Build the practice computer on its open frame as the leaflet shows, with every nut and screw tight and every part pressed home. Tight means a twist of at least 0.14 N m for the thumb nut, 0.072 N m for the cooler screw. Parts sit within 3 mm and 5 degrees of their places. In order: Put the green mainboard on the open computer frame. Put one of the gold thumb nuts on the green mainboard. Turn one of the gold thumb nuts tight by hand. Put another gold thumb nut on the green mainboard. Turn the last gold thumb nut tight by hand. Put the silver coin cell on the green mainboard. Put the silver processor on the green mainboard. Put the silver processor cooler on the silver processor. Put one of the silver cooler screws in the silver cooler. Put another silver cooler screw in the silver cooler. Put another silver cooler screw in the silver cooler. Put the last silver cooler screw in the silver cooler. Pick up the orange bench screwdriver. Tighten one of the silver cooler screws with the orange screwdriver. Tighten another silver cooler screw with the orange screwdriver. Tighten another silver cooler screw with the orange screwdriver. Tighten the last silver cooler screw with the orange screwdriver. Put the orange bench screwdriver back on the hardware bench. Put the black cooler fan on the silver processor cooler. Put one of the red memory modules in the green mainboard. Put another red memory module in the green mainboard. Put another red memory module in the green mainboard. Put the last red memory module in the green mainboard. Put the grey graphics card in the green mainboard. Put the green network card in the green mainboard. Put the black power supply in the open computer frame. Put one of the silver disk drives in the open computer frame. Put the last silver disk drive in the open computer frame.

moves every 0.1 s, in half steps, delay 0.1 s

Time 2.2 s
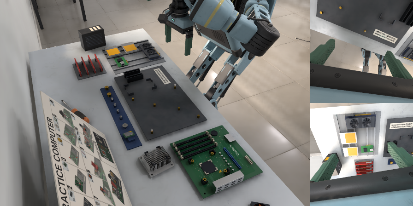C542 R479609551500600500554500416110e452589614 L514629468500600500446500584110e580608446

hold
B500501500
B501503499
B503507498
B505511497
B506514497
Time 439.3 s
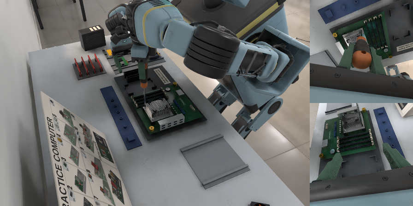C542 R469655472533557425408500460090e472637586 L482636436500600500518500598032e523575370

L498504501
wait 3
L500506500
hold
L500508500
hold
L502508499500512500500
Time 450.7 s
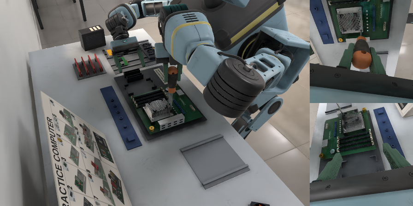C542 R469655472533557425408500460090e472637586 L507635426500600500600500510032e533587353

L500504500
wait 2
L500502500
hold
L499502503
hold
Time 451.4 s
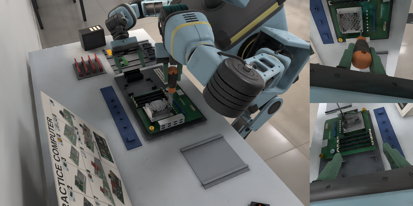C542 R469655472533557425408500460090e472637586 L507635426500600500600500510032e533587354

L500504500
hold
hold
L500502500
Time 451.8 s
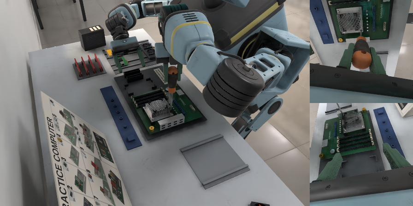C542 R469655472533557425408500460090e472637586 L507635426500600500600500510032e533587354

hold
L499504498
L497504499
hold
L500502500
hold
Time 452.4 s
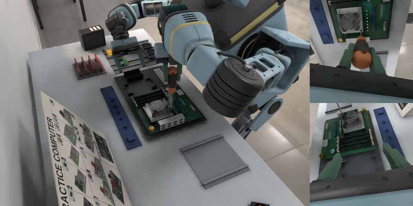C542 R469655472533557425408500460090e472637586 L507635426500600500600500510032e533587354

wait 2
L500504500
hold
L502502499
hold
L500504500
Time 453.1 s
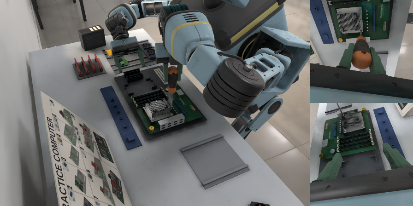C542 R469655472533557425408500460090e472637586 L507635426500600500600500510032e533587353

hold
hold
L500502500
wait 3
L500504500
hold
hold
L500498500
L500496500
